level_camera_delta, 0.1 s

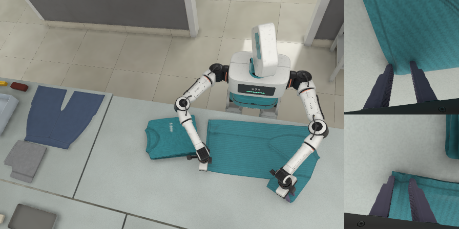R -89 1726 479, 0 100 0, 16 0 99, 28. L 387 1723 272, 27 93 -26, 68 1 73, 33. Base. Camera 2540, -16 88 44, 98 18 0

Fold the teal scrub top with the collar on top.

R500503503500500500490 L502503502501500500490
